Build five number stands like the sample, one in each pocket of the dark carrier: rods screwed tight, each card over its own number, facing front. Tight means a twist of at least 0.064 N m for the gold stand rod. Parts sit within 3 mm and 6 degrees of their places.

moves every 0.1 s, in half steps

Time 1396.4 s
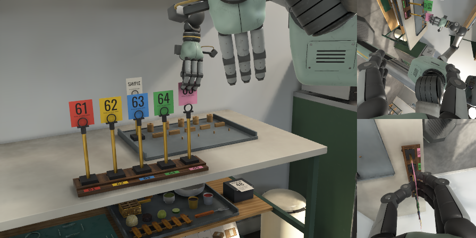C515 R506556560490598483540488409000t500491644i523504647m500504647r477506645e570469616 L525506407517547587492413549126t500576645i523426647m500426647r477426647e598453356

R502514499
R502512499
R502512499
R504512500
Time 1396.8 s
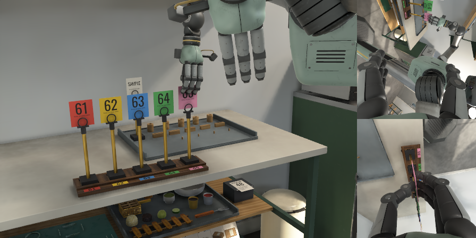C515 R506559559490598483540488409000t500491644i523504647m500504647r477506645e570470616 L525506407517547587492413549126t500576645i523426647m500426647r477426647e598453356

R504510500
R505508502
R503506503
R501504502
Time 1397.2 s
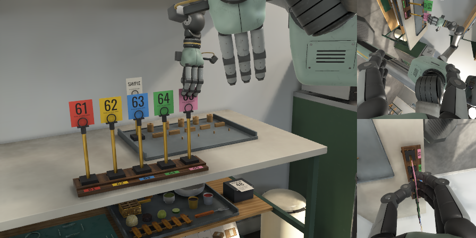C515 R507561560490598483540488409000t500491644i523504647m500504647r477506645e569471617 L525506407517547587492413549126t500576645i523426647m500426647r477426647e598453356

R500502500
hold
R503500501
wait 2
Rt500504498i500498499m500495498r500498499
R503498501t500500501i500499500m500499500r500500501
Rt500499500i500501500m500501500r500501500
